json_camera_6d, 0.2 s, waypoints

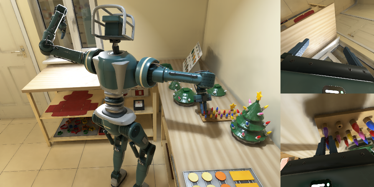R 446 128 1302, 12 99 2, 99 -12 10, 11. L -649 -480 1448, -48 48 74, -68 -73 3, 110. Base. Camera 835, -5 -86 -51
{"right": {"position": [0.446, 0.128, 1.302], "rotation": [-0.100, -0.003, 0.995, 0.988, -0.119, 0.099], "gripper": 0.011}, "left": {"position": [-0.649, -0.480, 1.448], "rotation": [-0.551, 0.489, -0.676, -0.685, -0.728, 0.031], "gripper": 0.110}, "base": [0.000, 0.000, 0.000]}

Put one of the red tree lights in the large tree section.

{"right": {"position": [0.445, 0.116, 1.295], "rotation": [-0.100, -0.004, 0.995, 0.988, -0.120, 0.099], "gripper": 0.008}, "left": {"position": [-0.649, -0.480, 1.448], "rotation": [-0.551, 0.490, -0.676, -0.685, -0.728, 0.031], "gripper": 0.110}, "base": [0.000, 0.000, 0.000]}
